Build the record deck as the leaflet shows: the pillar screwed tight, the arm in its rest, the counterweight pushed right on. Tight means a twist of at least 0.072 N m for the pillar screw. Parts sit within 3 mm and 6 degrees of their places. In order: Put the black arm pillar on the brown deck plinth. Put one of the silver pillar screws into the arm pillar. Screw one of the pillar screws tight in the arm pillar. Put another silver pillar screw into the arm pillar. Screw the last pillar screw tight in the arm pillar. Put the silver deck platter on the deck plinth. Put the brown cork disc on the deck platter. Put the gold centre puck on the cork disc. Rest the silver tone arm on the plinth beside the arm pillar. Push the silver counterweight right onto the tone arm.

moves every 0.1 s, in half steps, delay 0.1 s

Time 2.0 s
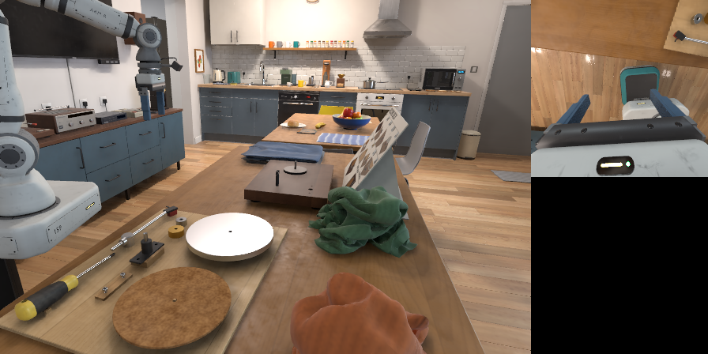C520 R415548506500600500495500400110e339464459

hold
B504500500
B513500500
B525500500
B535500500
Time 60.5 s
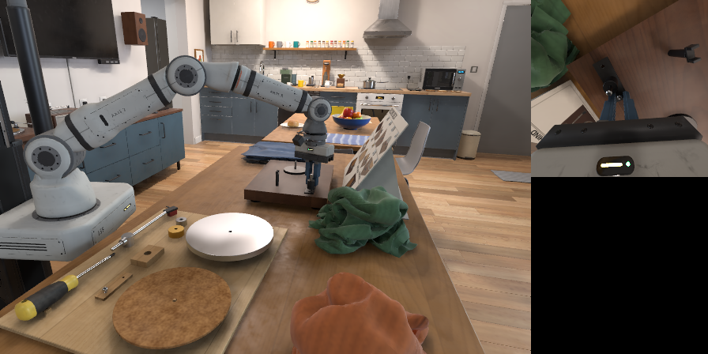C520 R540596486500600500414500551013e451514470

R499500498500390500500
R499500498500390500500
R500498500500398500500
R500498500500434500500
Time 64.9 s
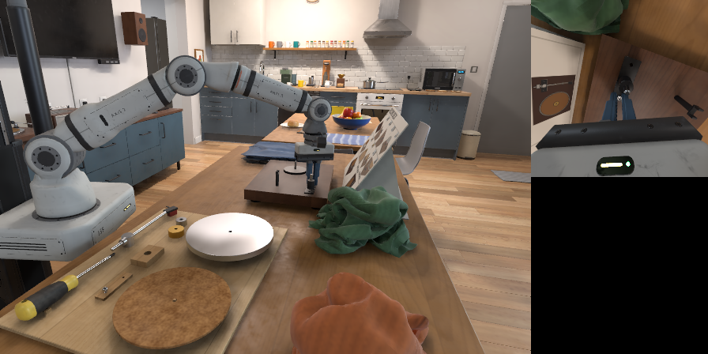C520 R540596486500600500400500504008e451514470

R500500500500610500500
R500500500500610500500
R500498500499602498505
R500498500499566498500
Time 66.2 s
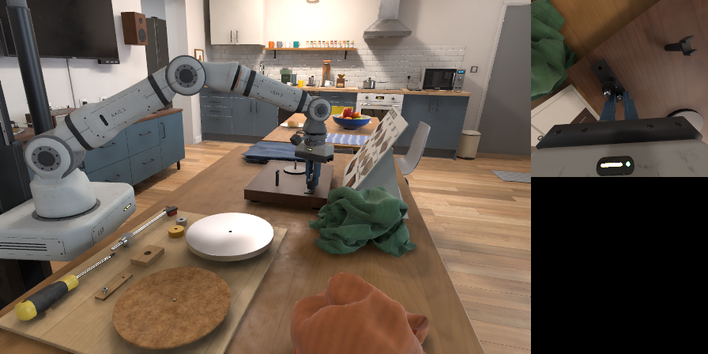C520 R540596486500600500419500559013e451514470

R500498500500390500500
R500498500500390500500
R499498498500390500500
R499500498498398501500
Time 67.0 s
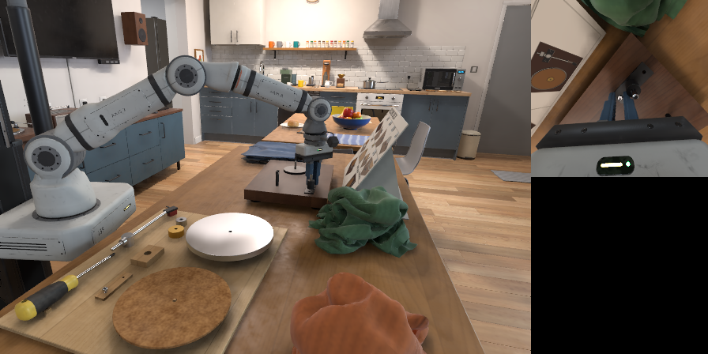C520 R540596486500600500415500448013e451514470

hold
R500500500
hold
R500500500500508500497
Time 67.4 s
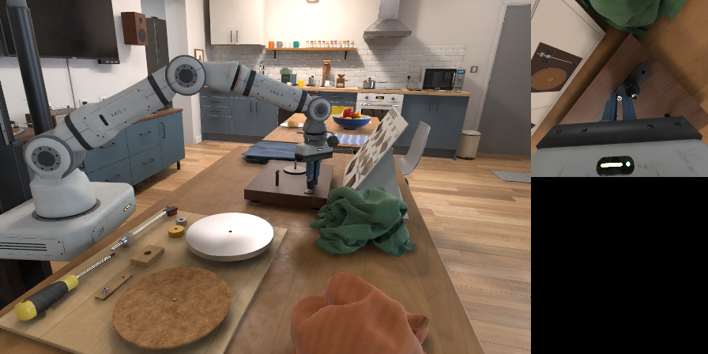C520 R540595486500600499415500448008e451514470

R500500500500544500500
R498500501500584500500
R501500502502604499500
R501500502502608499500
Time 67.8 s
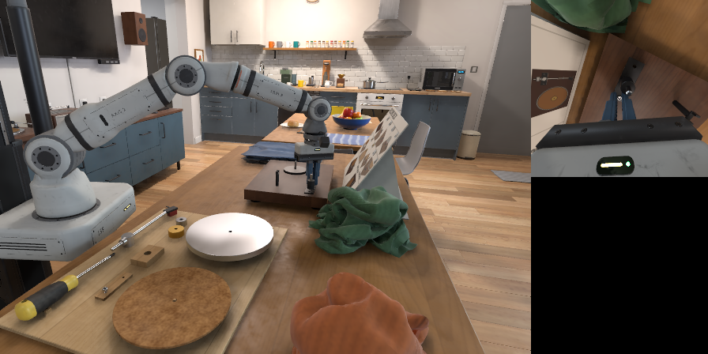C520 R540595486500600499401500485008e451514470

R501500502500610500500
R501500502500610500500
R501500502502610499500
R501500502502602499505
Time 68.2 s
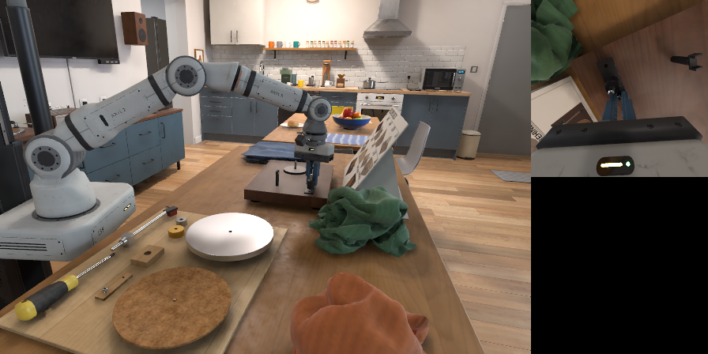C520 R540595486500600500426500567008e451514470

R501500502500566500500
hold
hold
R500498500500492497500
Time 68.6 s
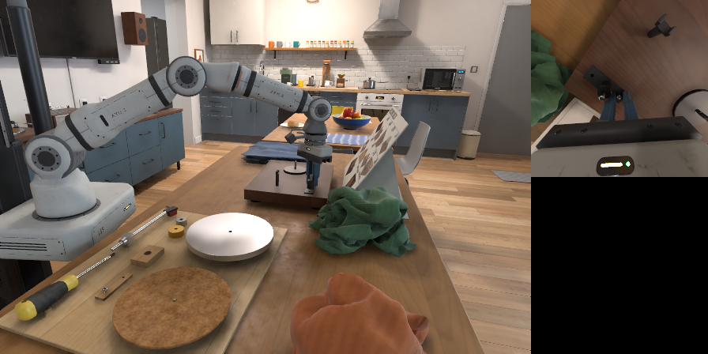C520 R540596486499600500448500586013e452515470

R500498500502456499500
R499498498500416500500
R499500498500396500500
R498500501500392500500
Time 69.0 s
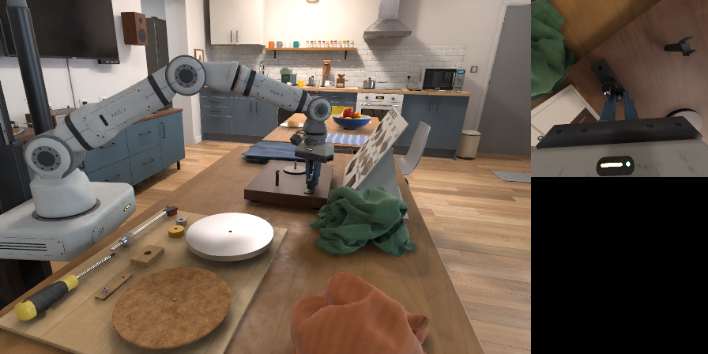C520 R540595486500600500419500559013e451514470

R498500501500390500500
R500500500500390500500
R500500500500392500500
R500498500500398500500
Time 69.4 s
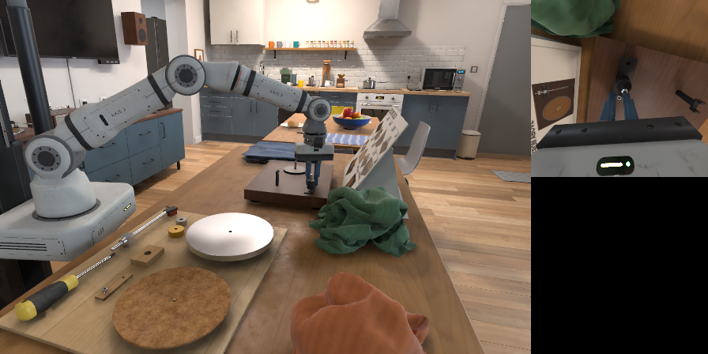C520 R540595486500600500403500475013e451514470

R500500500500434500500
R500500500500474500500
hold
R499498498500500500494
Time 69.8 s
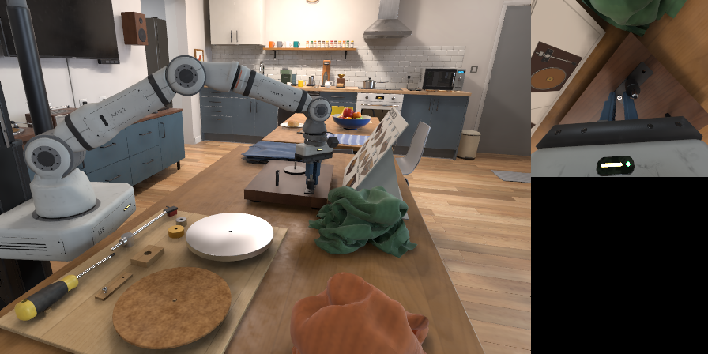C520 R540596486500600500415500448013e451514470

hold
hold
hold
R498500501500508500500
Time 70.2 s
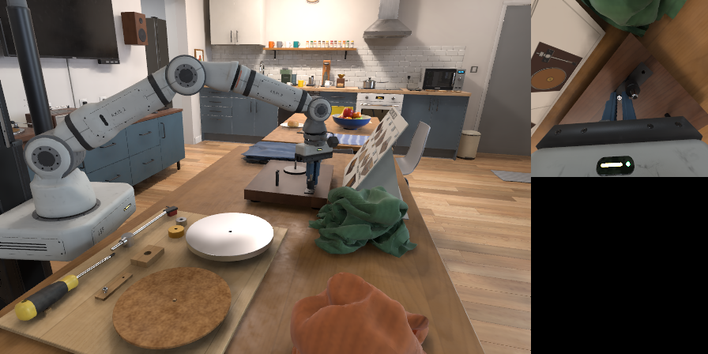C520 R540595486500600500415500448008e451514470

R498500501500544500500
R498500501500584500500
R498500501500604500500
R498500501500608500500
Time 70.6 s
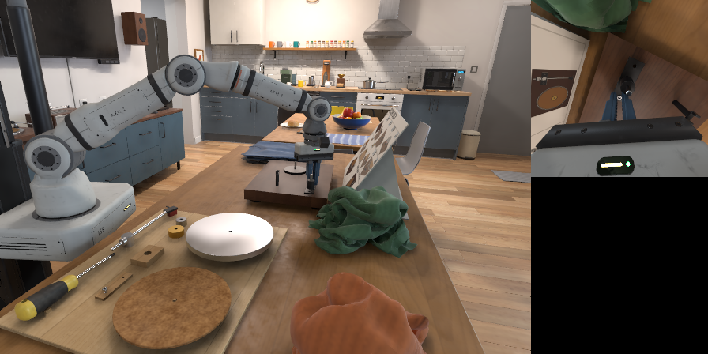C520 R540595486500600500401500485008e451514470

R498500501500610500500
R498500501500610500500
R500500500500610500500
R500500500500602500504
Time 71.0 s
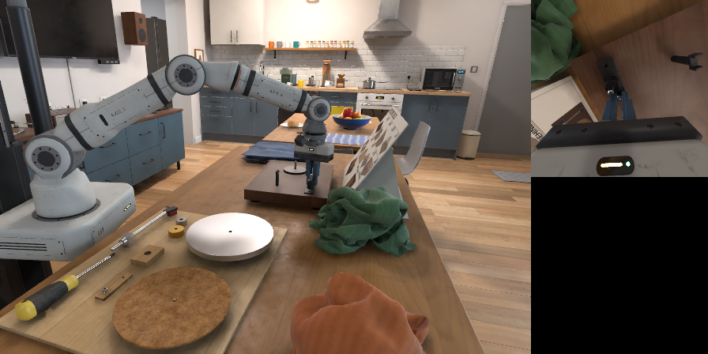C520 R540595486500600500420500559008e451514470

R500500500500566500500
hold
hold
R500498500500492500500
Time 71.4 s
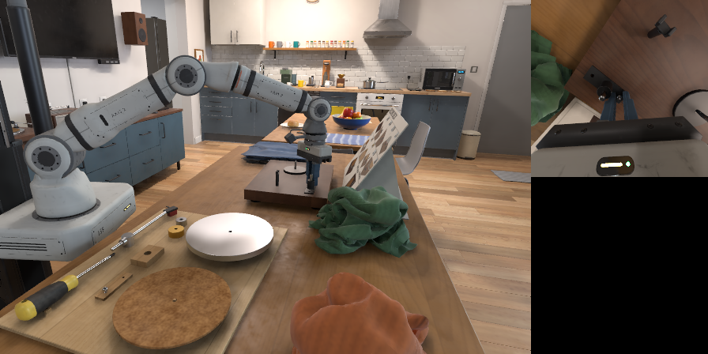C520 R540596486500600500448500586012e451514470

R500498500500456500500
R500500500500416500500
R500500500500396500500
R500500500500392500500
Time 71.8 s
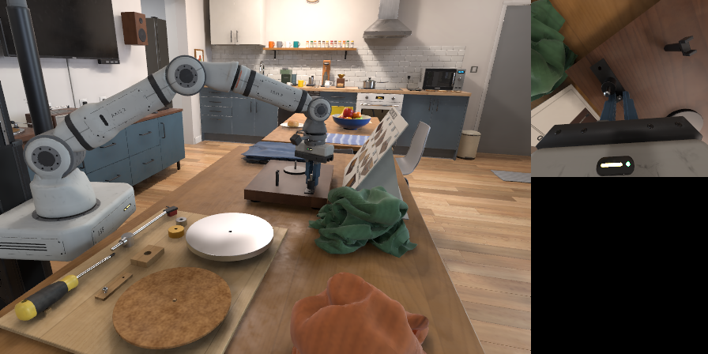C520 R540596486500600499414500551012e451514470

R500498500500390500500
R497498500501390502500
R497498500501392502500
R500500500500398500500
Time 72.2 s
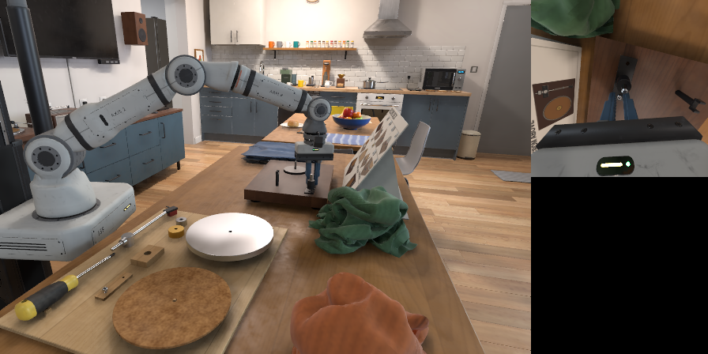C520 R540595486500600500403500475012e451514470

R500500500500434500500
R500500500500474500500
hold
R500500500500500500495
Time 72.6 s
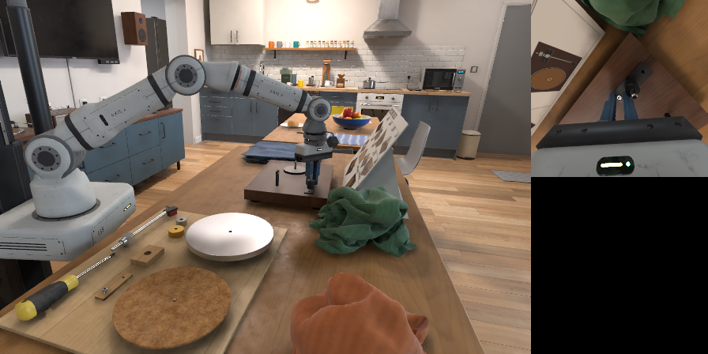C520 R540595486500600500415500448012e451514470

hold
hold
hold
R500500500500508500500
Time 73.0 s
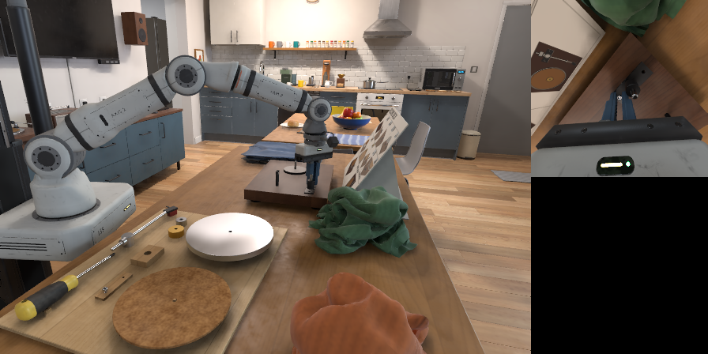C520 R540595486500600500415500448008e451514470

R500500500500544500500
R500500500500584500500
R500500500500604500500
R500500500500608500500
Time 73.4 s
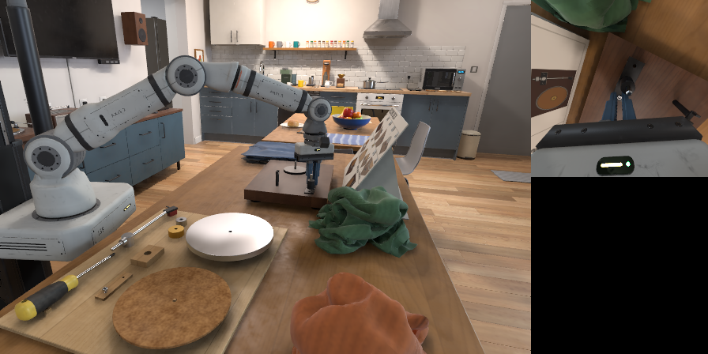C520 R540596486500600500400500495008e451514470

R500500500500610500500
R500498500500610500500
R500498500500610500500
R500498500499602498504
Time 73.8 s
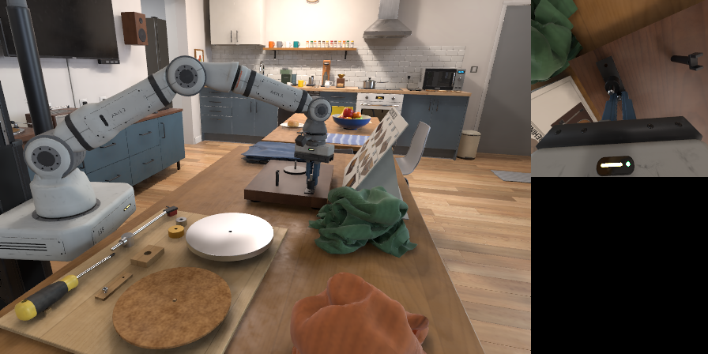C520 R540596486499600500420499559008e451515470

R500498500499566498500
hold
hold
hold
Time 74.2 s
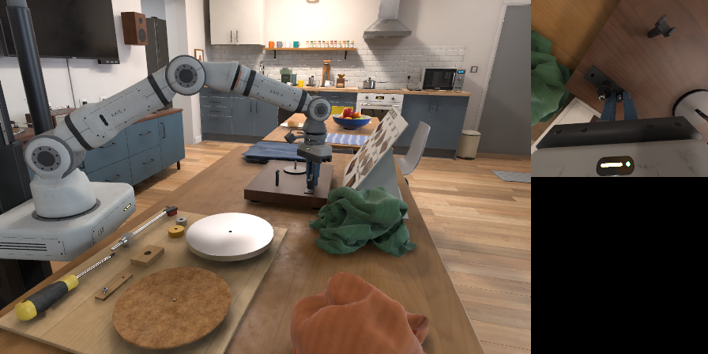C520 R540595486500600500448500586012e451514470

hold
R500500500500456500500
R500500500500412500500
R498500501500392500500
R497500500500392500500
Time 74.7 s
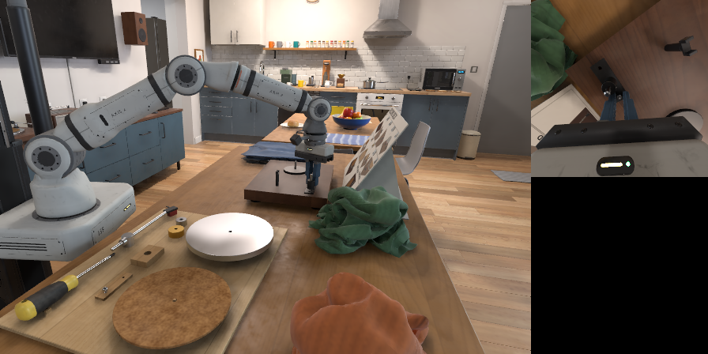C520 R540595486500600500419500559012e451514470

R500498500500392500500
R500498500500392500500
R500500500500390500500
R499500498500398500500
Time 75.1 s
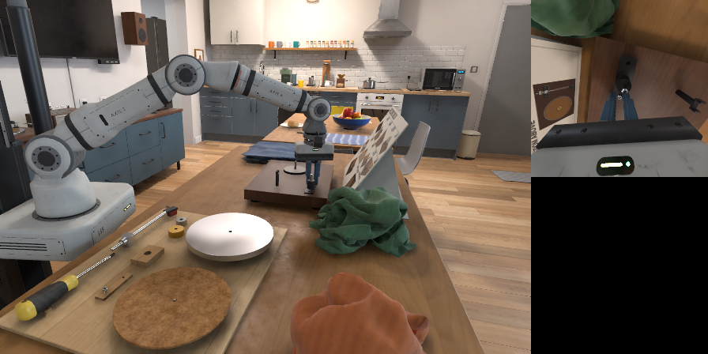C520 R540595486500600500403500475012e451514470

R499500498498434501500
hold
R500498503500496500500
R500498500500500500495
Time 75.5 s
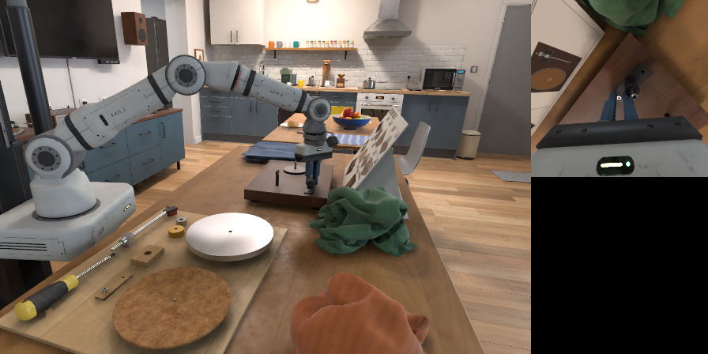C520 R540595486500600500414500448012e451514470

hold
hold
hold
R500500500500508500500
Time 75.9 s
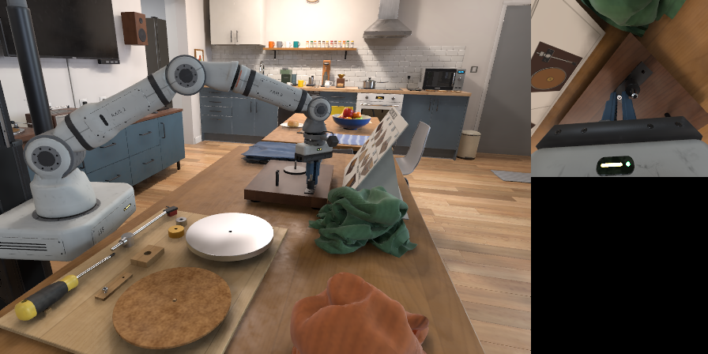C520 R540595486500600499415500448008e451514470

R500500500500544500497
R500500500500584500500
R500500500500604500500
R500500500502608499500
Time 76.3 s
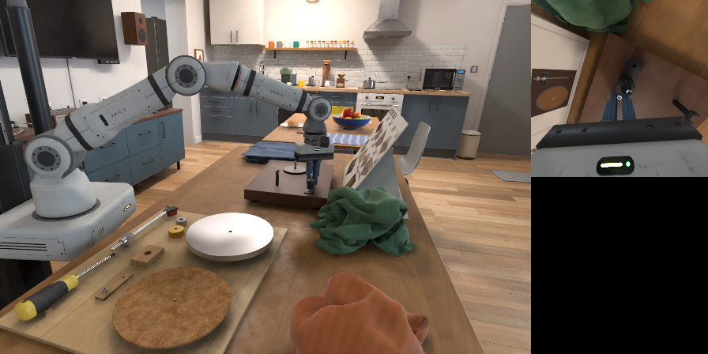C520 R540595486500600499401500485008e451514470

R500500500502610499500
R500500500500610500500
R500500500500608500500
R500500500500602500505
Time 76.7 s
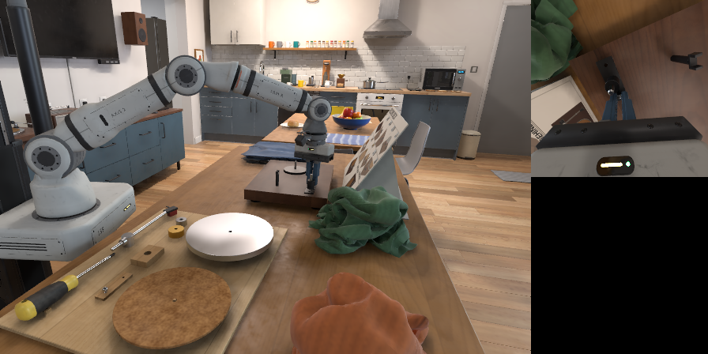C520 R540595486500600500420500559008e451514470

R500500500500566500500
R500500500500526500500
hold
R500498500500492500500
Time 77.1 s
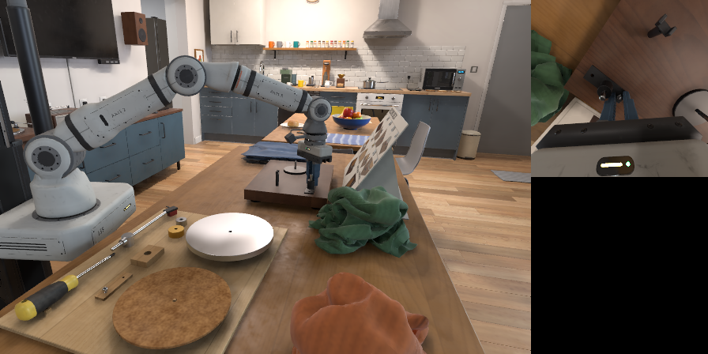C520 R540595486500600500449500586013e451514470

R500500500500456500500
R500500500500416500500
R497500500500394500500
R498498501500390500500
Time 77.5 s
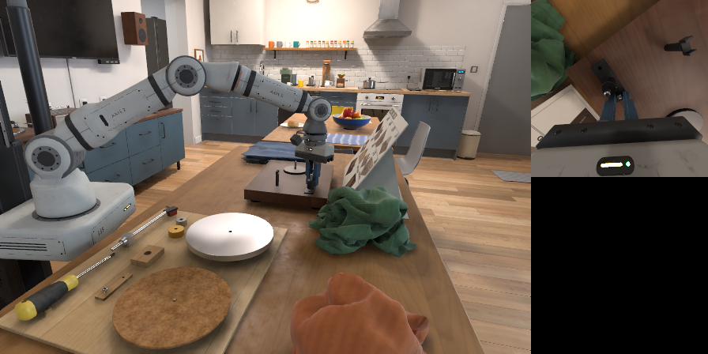C520 R540595486500600500414500551013e451514470

R500498500500392500500
R500500500500392500500
R499500498500390500500
R500498500500398500500
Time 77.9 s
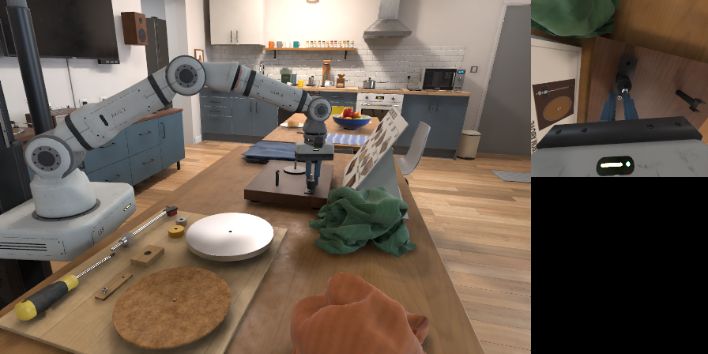C520 R540596486500600500401500485013e451514470

R500498500500434500500
hold
hold
R500500500500500500495
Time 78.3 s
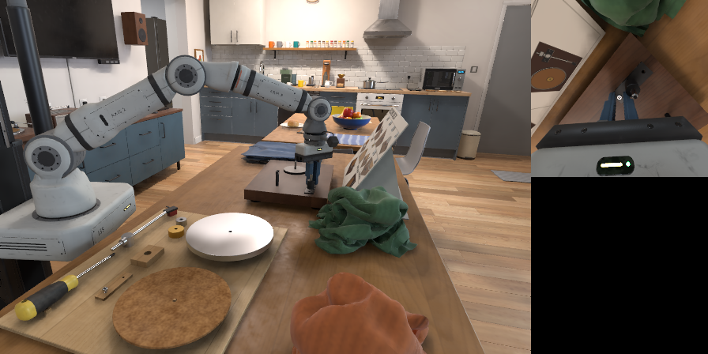C520 R540595486500600500415500448013e451514470

hold
hold
hold
R500498500500508500497
R500498500500544500500
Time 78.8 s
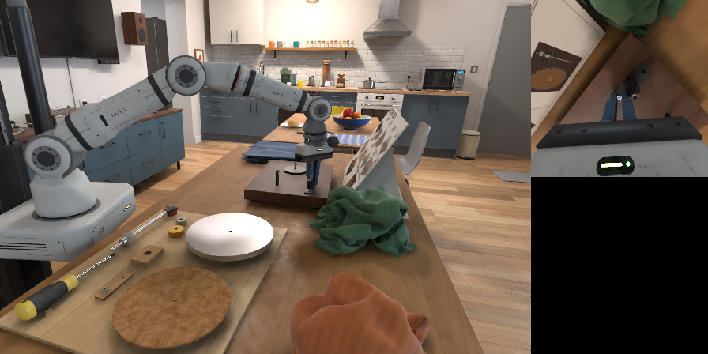C520 R540595486500600500414500448008e451514470

R500500500500584500500
R500500500500604500500
R500498500500608500500
R500498500500610500500
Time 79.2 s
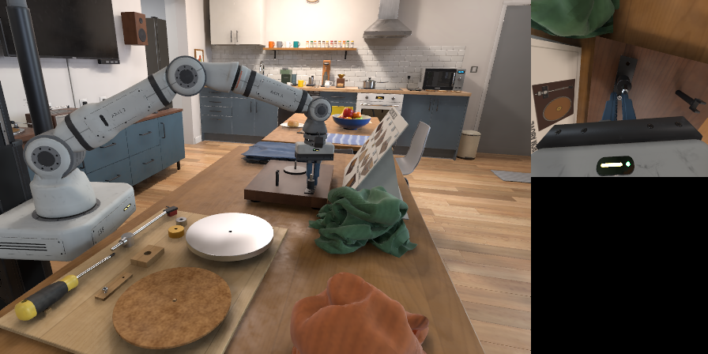C520 R540595486499600500400499504008e451515470

R500498500499610498500
R500498500499610498500
R500498500500602500505
R500498500502566499500
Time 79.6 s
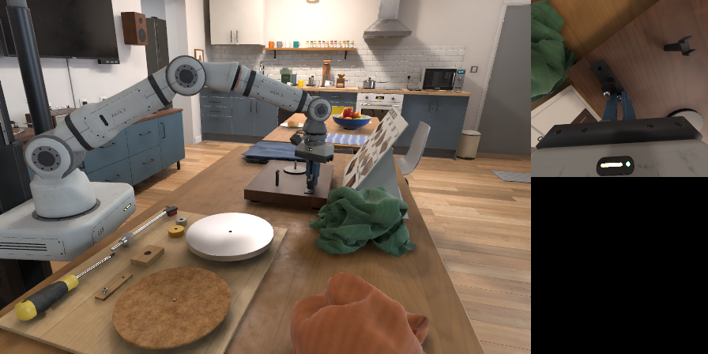C520 R540595486499600500439500579008e451515470

hold
R498500501
R498502501498492501500
R500500500498456501500
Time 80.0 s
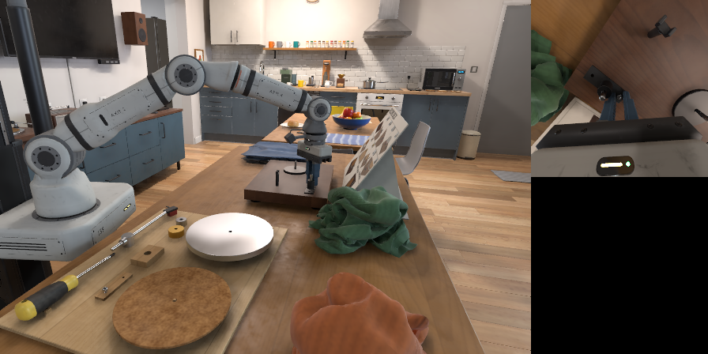C520 R540595486500600500448500585013e451514470

R500500500500416500500
R499500498500396500500
R499500498500392500500
R500498500500390500500
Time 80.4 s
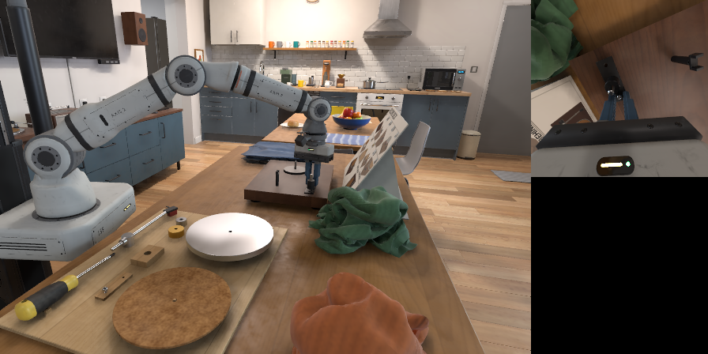C520 R540596486500600500409500542013e451514470

R500498500500390500500
R500500500500392500500
R498500501500398500500
R500500500500434500500
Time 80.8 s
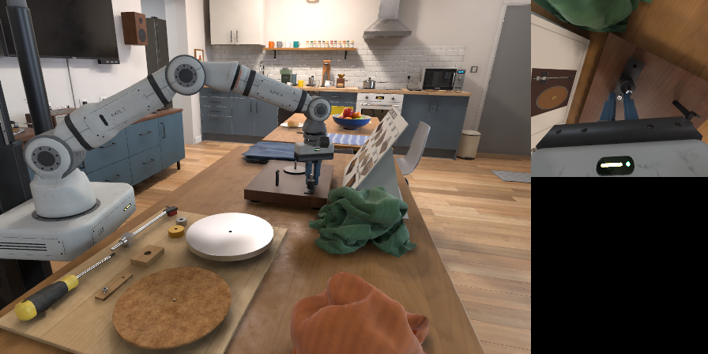C520 R540596486500600500409500458013e451514470

R500498500500474500500
hold
R499500498500500500495
hold
hold
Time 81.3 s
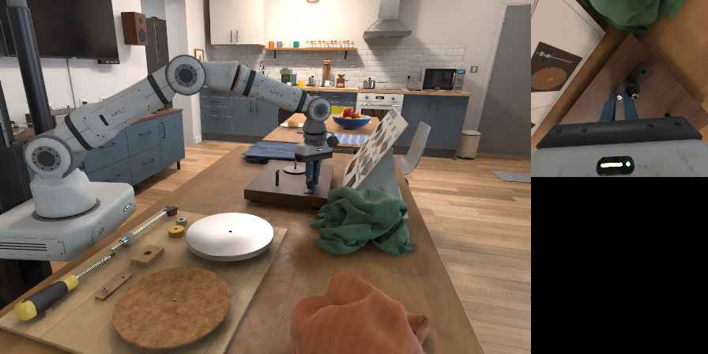C520 R540596486500600500415500448013e451514470

hold
R498498501500508500497
R498498501500544500500
R498498501500584500500
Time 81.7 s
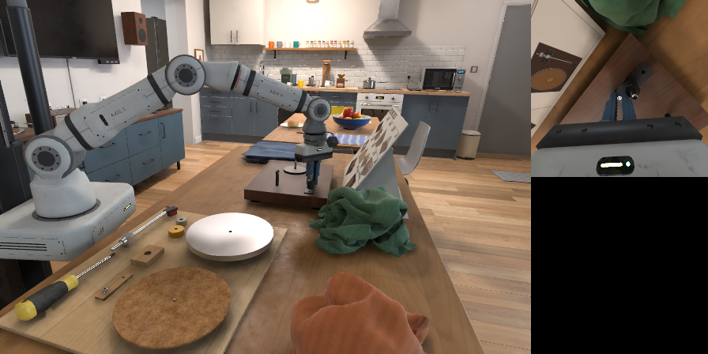C520 R540596486500600500412500452008e451514470

R498498501500604500500
R498498501501608502500
R498498501501610502500
R500498500500610500500
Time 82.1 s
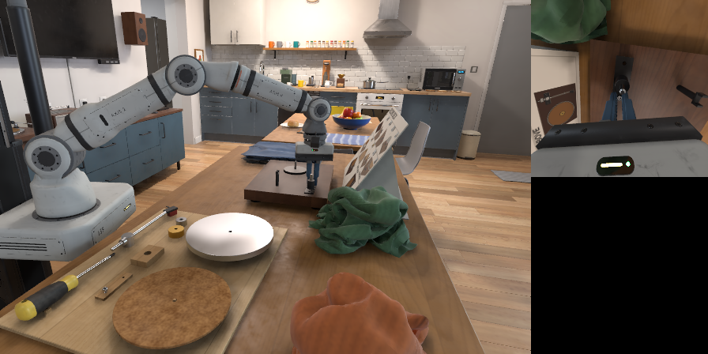C520 R540596486500600500403500524008e451514470

R500498500499610498500
R500498500500602497505
R500498500502566499500
hold
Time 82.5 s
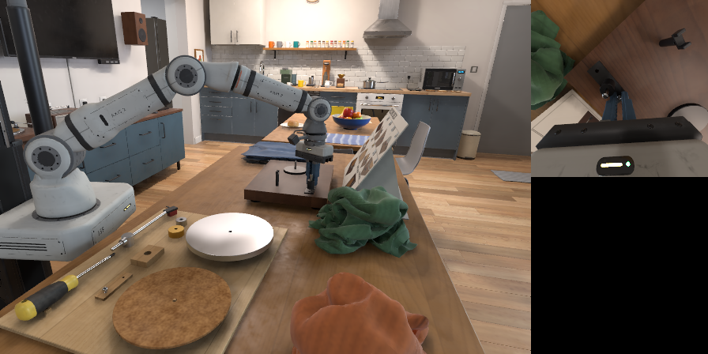C520 R540596486500600500439500579008e451514470

hold
hold
hold
R500500500500456500500
R500500500500412500500
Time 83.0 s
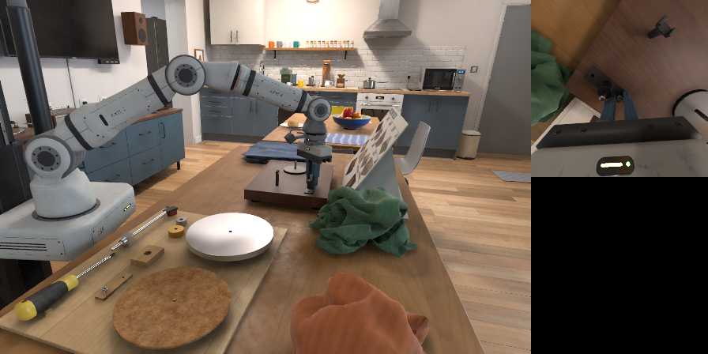C520 R540595486500600500448500586013e451514470

R500500500500392500500
R500498500500392500500
R500498500500392500500
R498500501500392500500
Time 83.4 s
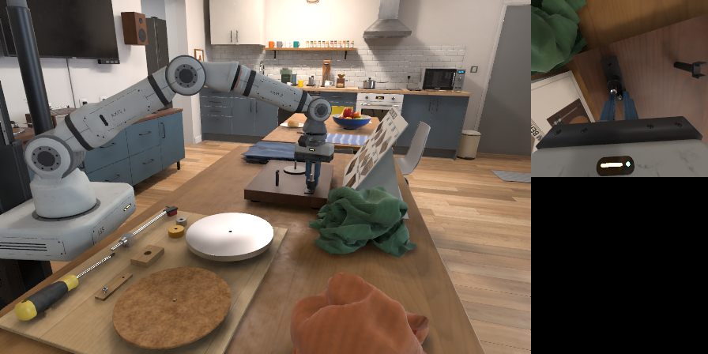C520 R540595486500600500403500524013e451514470

R498500501500390500500
R500500500500398500500
R500500500500434500500
R499500498500474500500
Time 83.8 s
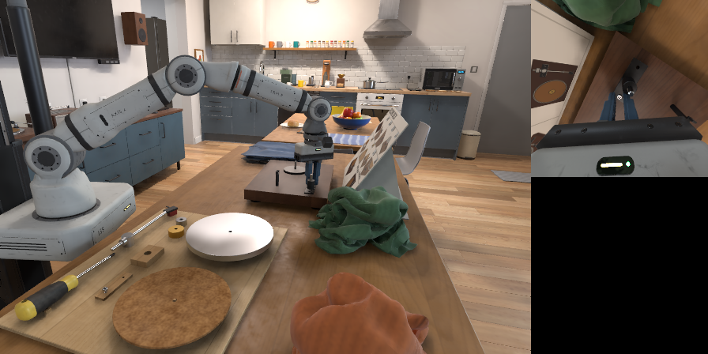C520 R540595486500600500409500458013e451514470

hold
R500498500500500500495
hold
hold
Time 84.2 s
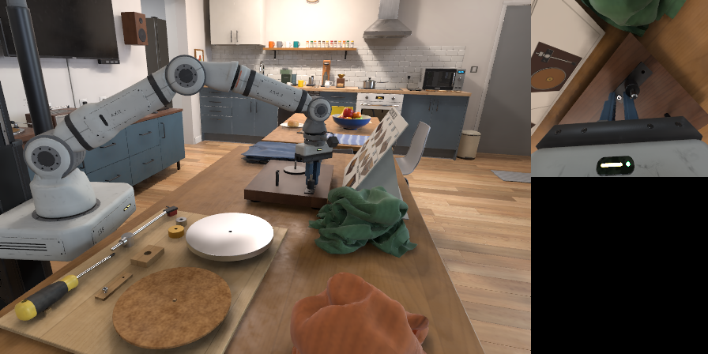C520 R540595486500600500415500448013e451514470

hold
R500500500500500500497
hold
R500500500500508500500
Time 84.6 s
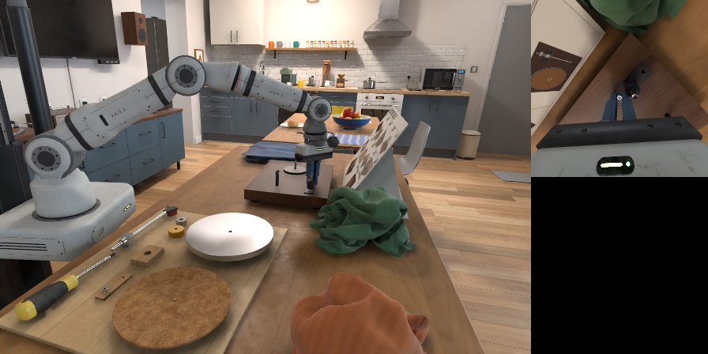C520 R540595486500600500415500448008e451514470

R500500500500544500500
R500500500500584500500
R500500500500604500500
R500500500500608500500
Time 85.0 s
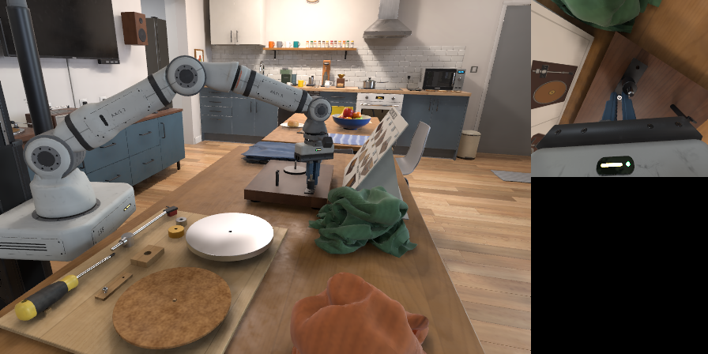C520 R540595486500600500403500476008e451514470

R500500500500610500500
R500500500499610498500
R500500500499610498500
R500498500500602500505
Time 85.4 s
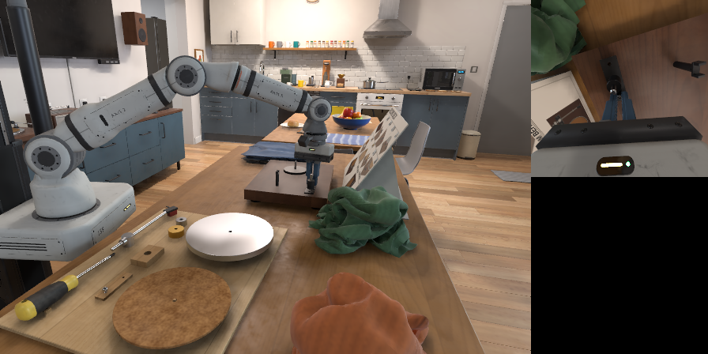C520 R540595486500600500419500559008e451514470

R500498500500566500500
hold
hold
R500500500500492500500
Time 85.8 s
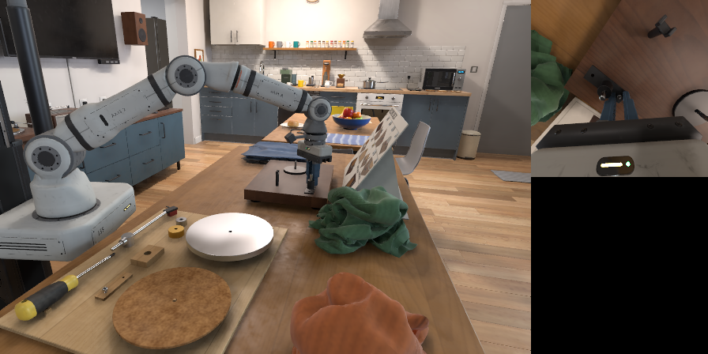C520 R540595486500600500448500586013e451514470

R500500500500456500500
R500500500500416500500
R500500500500396500500
R500500500500392500500
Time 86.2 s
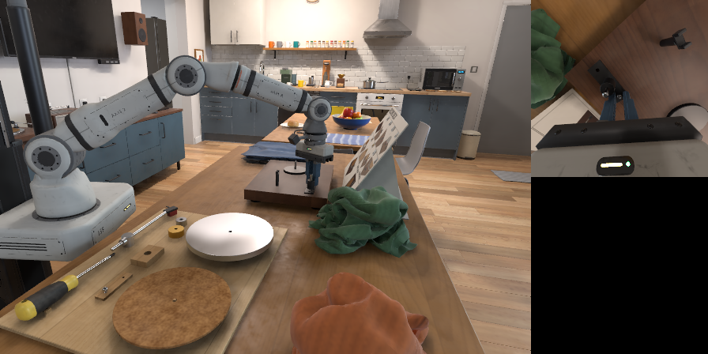C520 R540595486500600500425500566013e451514470

R499500498500390500500
R499500498500390500500
R500498500500392500500
R498498501500398500500
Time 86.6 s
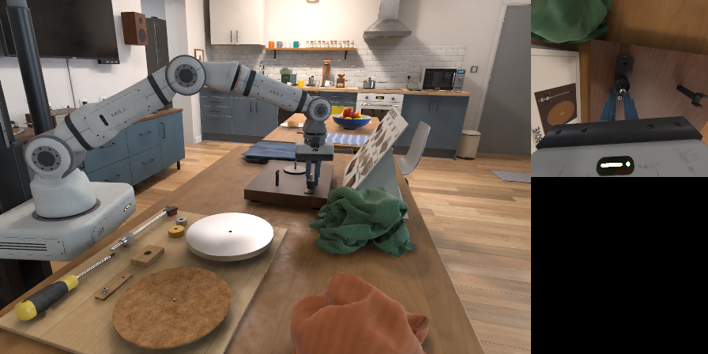C520 R540596486500600500401500485013e451514470

R498500501500434500500
hold
hold
R500498500500500500495
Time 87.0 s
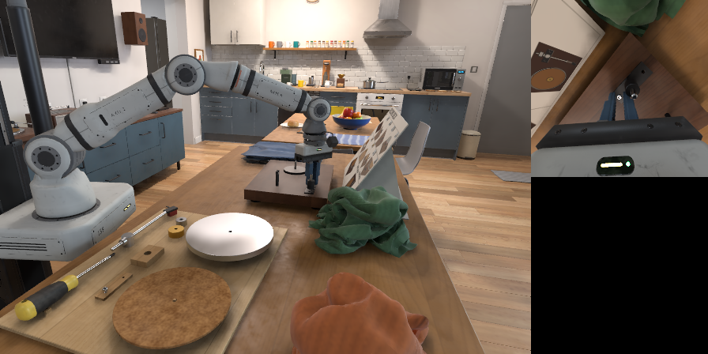C520 R540596486500600500414500448013e451514470

hold
hold
hold
R500500500500500500497
